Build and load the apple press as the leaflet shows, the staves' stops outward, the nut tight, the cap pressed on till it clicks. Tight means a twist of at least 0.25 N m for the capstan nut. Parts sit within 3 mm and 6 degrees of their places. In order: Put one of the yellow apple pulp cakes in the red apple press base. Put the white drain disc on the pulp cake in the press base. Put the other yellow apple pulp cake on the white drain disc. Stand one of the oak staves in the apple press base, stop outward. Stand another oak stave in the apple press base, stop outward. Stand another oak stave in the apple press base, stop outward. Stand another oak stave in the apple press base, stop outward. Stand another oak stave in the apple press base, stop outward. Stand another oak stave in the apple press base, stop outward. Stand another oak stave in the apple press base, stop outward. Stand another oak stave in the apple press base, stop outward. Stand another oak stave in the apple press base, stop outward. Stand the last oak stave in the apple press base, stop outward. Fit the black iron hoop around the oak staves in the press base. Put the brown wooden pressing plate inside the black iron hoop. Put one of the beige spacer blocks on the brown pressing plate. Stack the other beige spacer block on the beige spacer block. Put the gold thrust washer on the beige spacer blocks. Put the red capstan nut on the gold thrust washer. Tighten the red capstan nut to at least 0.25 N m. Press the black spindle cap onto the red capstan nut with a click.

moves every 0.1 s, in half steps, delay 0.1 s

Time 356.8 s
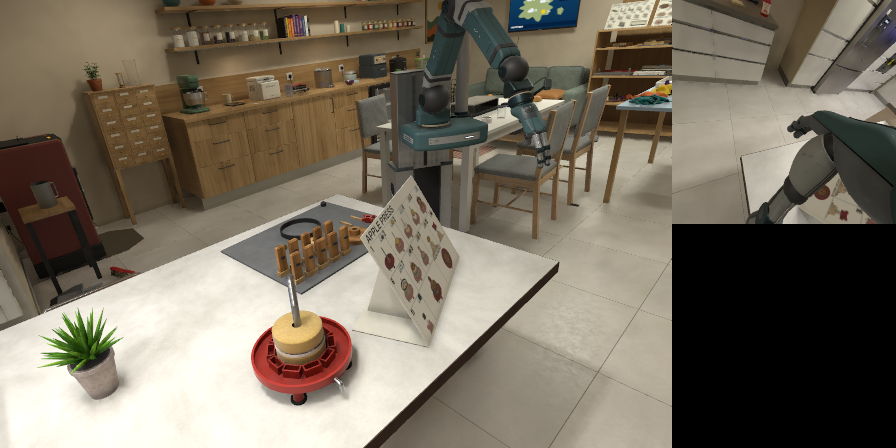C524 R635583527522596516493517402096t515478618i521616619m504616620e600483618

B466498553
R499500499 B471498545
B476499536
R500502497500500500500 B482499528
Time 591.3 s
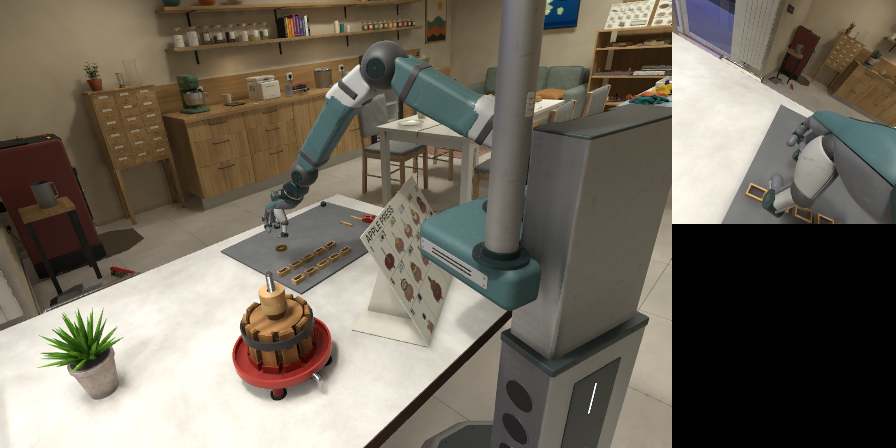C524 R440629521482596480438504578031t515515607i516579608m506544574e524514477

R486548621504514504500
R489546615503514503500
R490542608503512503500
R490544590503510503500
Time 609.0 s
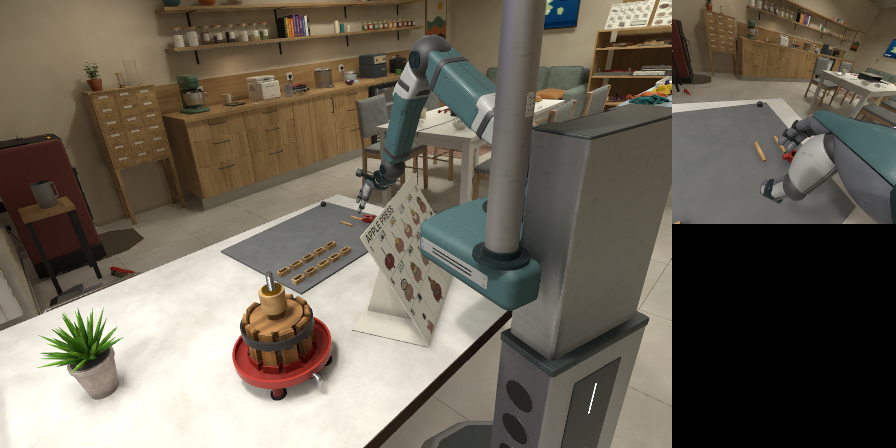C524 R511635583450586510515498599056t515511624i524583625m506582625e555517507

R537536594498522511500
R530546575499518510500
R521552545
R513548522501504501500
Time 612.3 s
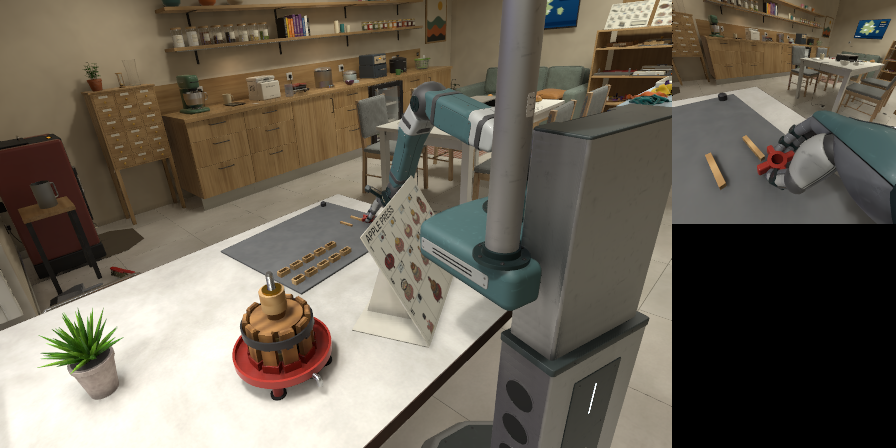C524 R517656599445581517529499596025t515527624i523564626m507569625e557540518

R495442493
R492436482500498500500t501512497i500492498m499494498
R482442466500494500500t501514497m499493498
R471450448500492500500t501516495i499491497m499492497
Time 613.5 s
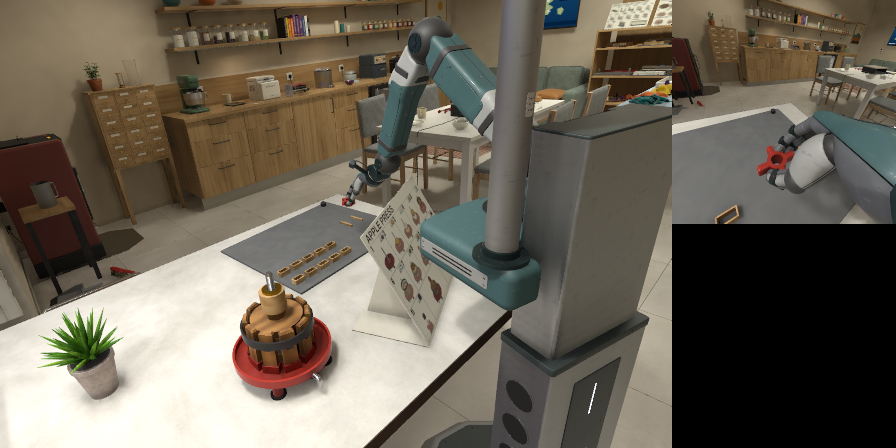C524 R498620562442582506509499600025t515526624i523564625m507569625e552503494

R441434394500478500500
R441434394499478499500
R441434392499476499500
R442436390499476501500
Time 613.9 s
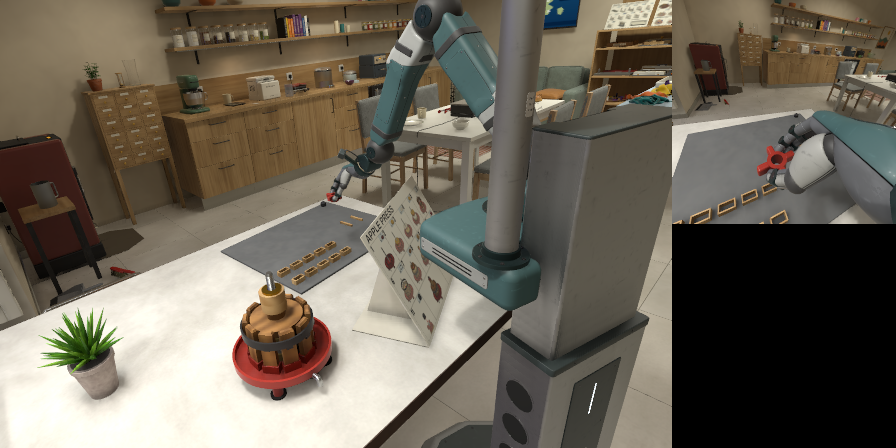C524 R487607540442582497494499600025t515526624i523564625m507569625e552491478

R445444384499476501500
R447454379500474500500
R453466375500472500500
R455474372500472500500
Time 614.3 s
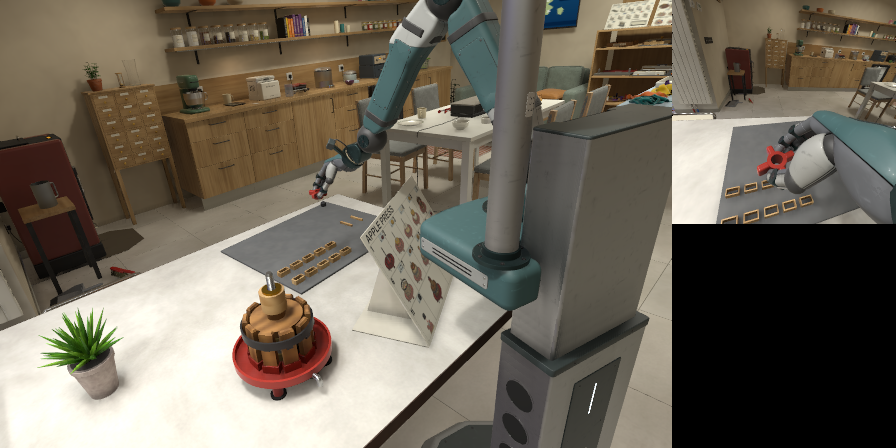C524 R476594513444582486474499596025t515526624i523564625m507569625e557482461

R459484368497470500500
R462492365497470500500
R466498363499470501500
R466498363499468501500
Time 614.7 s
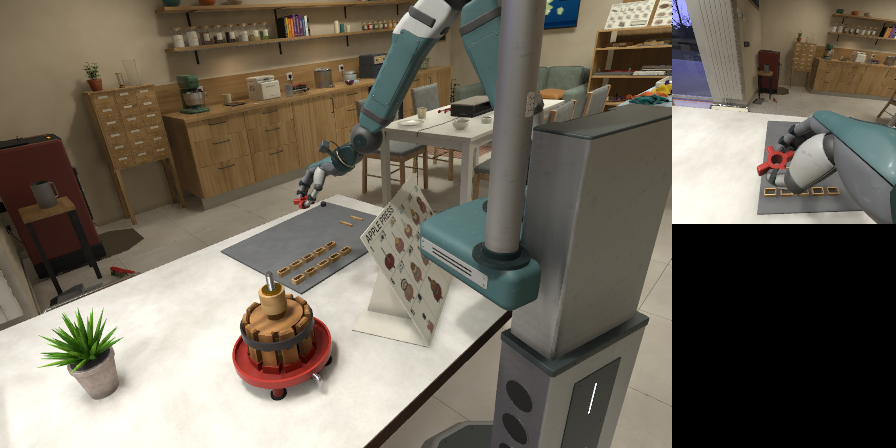C524 R469592490448582476457499590025t515526624i523564625m507569625e559480454

R466498363500468500500
R468498362500468500500
R468500362499468501500
R468500362497468500500
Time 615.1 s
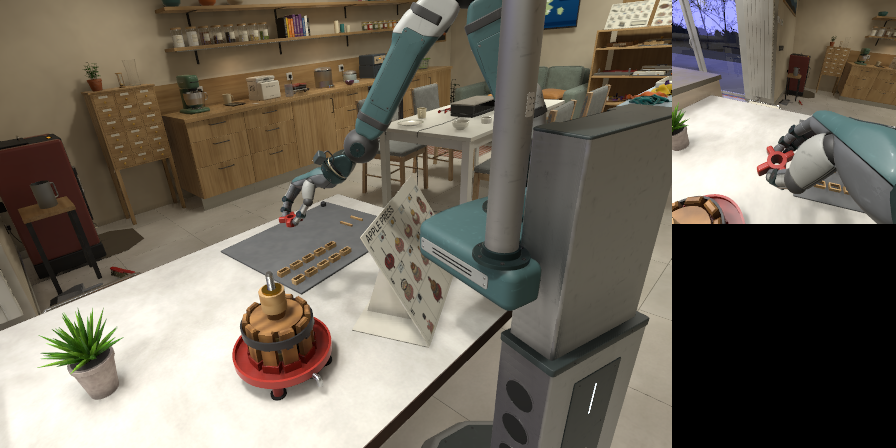C524 R463591463454582465438499579025t515526624i523564625m507569625e558479447

R469500366499470499500
R471500376500472500500
R478500398499478501500
R482504420499482501500
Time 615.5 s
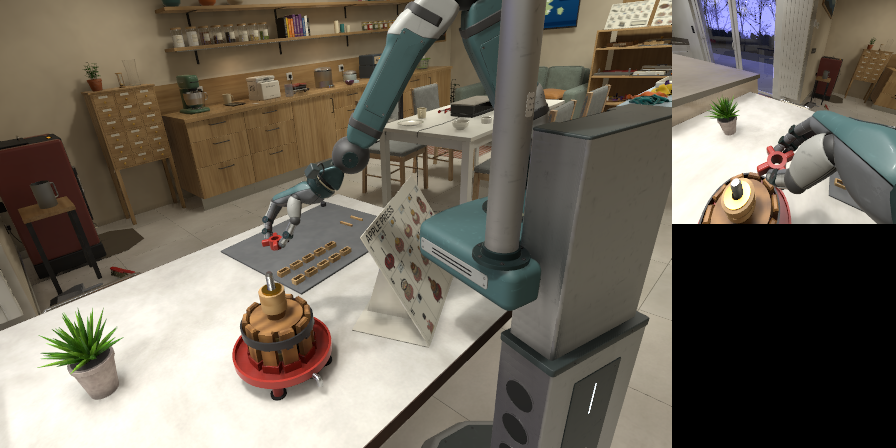C524 R457592434464582455422499562025t515526624i523564625m507569625e553481440

R490518448
R494528468500494500500
R498520485
R500506494
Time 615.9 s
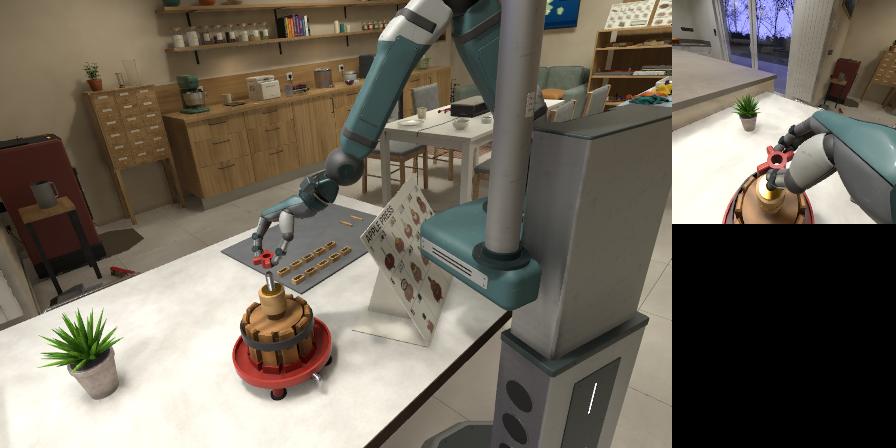C524 R455595425467582453418499557025t515526624i523564625m507569625e549483438

R501500499499500501500
hold
hold
hold
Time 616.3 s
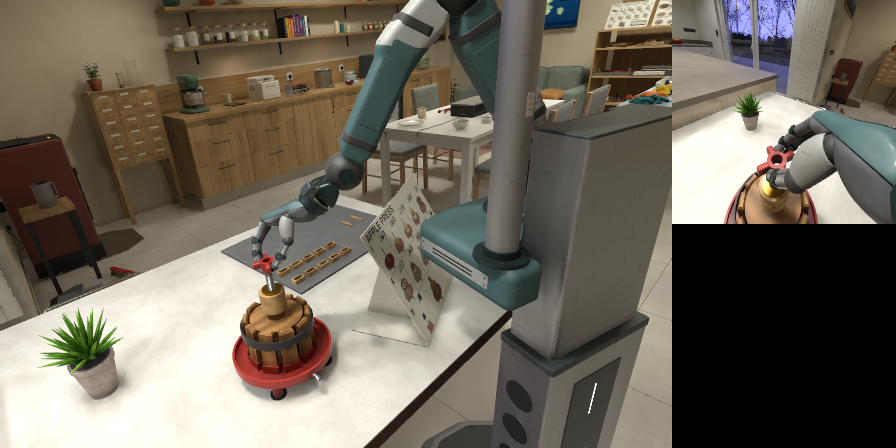C524 R455596424466581452417499556025t515526624i523564625m507569625e548483438

R500506500497502500500
R499514501494504500500
R499520501
R499524501
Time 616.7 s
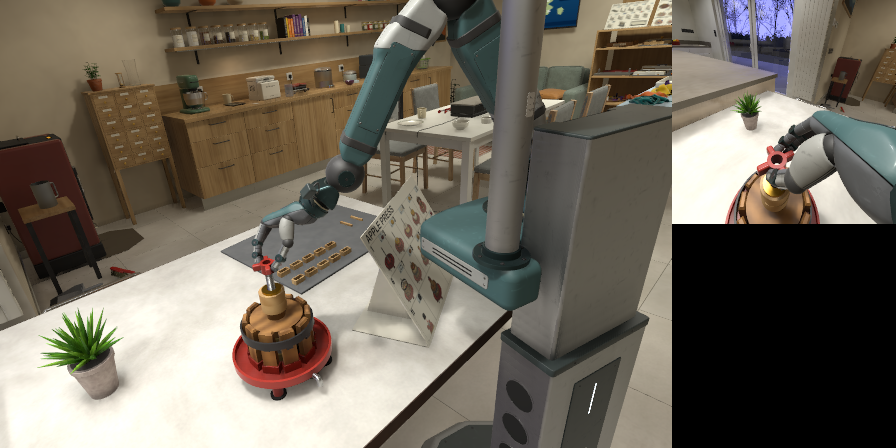C524 R455598424465580451419500558025t515526624i523564625m507569625e546484438

R501522501
R501518501
R500512500
R500504500
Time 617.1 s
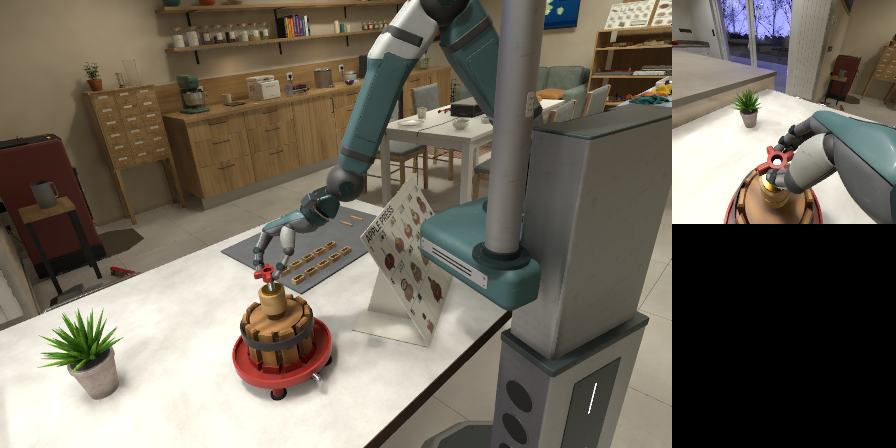C524 R455602424465580451419500558025t515526624i523564625m507569625e542486438

hold
hold
R500498500504496498500t503517495i499491497m499492497
R499498499508492494500t502514496i499493498m499494498
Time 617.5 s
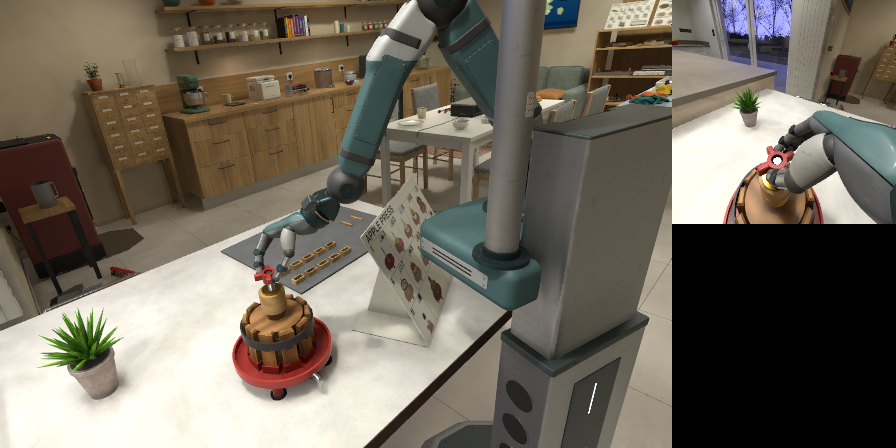C524 R455603424465580451419500558025t515526624i523564625m507569625e542486438

R497498497514488491500t502512497
R497496497516486491500t502511497i500494498m499495498
R497496497514486491500t502510498m499496499
R499498499511490494500i500495499
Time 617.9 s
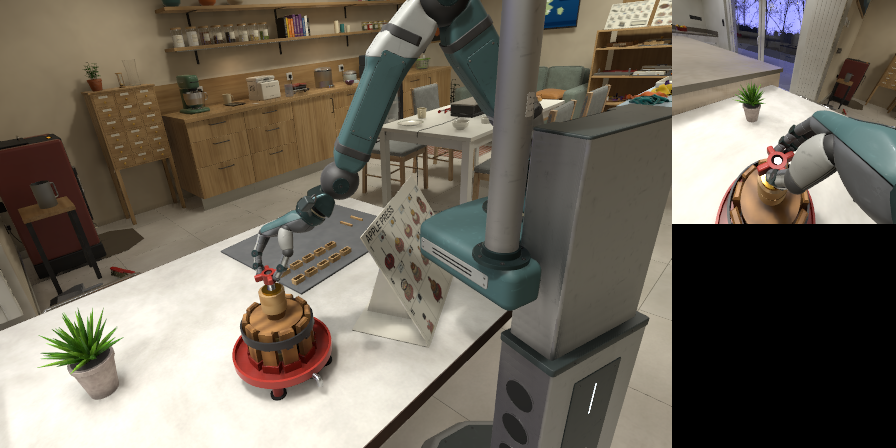C524 R455603424474586456414500551025t515526624i523564625m506569625e543486438

R499502499507494495500t502509498i500496499
R500506500m500496499
R500508500t501509498m500497499
R500508500500500500500
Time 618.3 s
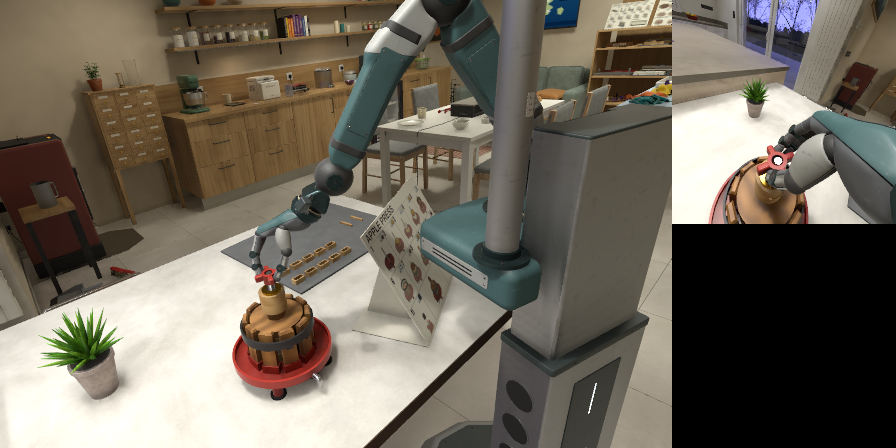C524 R455603424479589460412500547026t516525624i524564625m506569625e543486437

hold
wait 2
Rt501504499i500498499m500498499
Rt501500500i500499500m500499500
Rt500498500i500502500m500502500
